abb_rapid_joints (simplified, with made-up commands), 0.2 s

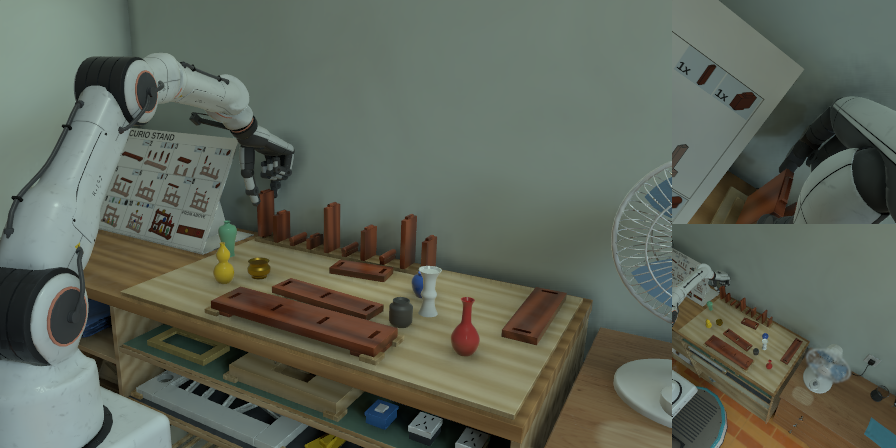R joints -19 38 63 -32 48 17, 833 236 130, 7 0 -100, 100 0 7, 29, tips 21 32 176, 21 103 178, 9 63 90, -14 58 81, -31 59 73. Torso joints 405. Base. Camera -319 -694 475, 82 51 -28, 53 -85 0
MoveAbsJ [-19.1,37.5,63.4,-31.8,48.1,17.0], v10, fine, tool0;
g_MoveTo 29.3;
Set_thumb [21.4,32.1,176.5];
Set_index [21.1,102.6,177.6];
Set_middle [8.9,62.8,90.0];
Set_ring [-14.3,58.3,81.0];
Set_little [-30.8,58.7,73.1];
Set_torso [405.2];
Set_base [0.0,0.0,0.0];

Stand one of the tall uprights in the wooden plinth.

MoveAbsJ [-19.1,37.3,63.0,-31.8,48.8,16.5], v30, fine, tool0;
g_MoveTo 14.7;
Set_thumb [24.4,66.0,167.3];
Set_index [25.4,70.3,168.9];
Set_middle [8.9,63.5,89.6];
Set_ring [-14.2,60.1,79.7];
Set_little [-30.4,58.9,72.4];
Set_base [0.0,0.1,0.0];
